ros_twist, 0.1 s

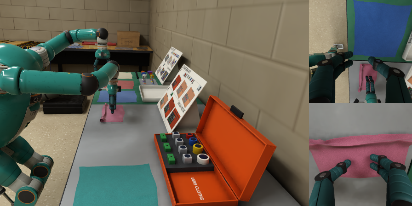R 509 93 25, 0 0 -100, -1 100 0, 44, tips 0 -31 146, 12 30 147, -12 30 147. L 443 339 175, 0 0 -100, 100 2 0, 36, tips 0 27 145, 12 -26 146, -12 -26 146. Base. Camera 560 -1168 518, 14 93 -34, 99 -13 5

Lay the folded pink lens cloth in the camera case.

right_twist: {linear: {x: 0.000, y: 0.000, z: -0.015}, angular: {x: 0.00, y: 0.00, z: 0.00}}
right_gripper: {position: 0.044}
right_thumb: {thumb_x: 0.000, thumb_y: 0.000, thumb_z: 0.000}
right_index: {index_x: 0.000, index_y: 0.000, index_z: 0.000}
right_middle: {middle_x: 0.000, middle_y: 0.000, middle_z: 0.000}
left_twist: {linear: {x: 0.000, y: 0.000, z: 0.000}, angular: {x: 0.00, y: 0.00, z: 0.00}}
left_gripper: {position: 0.036}
left_thumb: {thumb_x: 0.000, thumb_y: 0.000, thumb_z: 0.000}
left_index: {index_x: 0.000, index_y: 0.000, index_z: 0.000}
left_middle: {middle_x: 0.000, middle_y: 0.000, middle_z: 0.000}
cmd_vel: {linear: {x: 0.000, y: 0.000}, angular: {z: 0.00}}
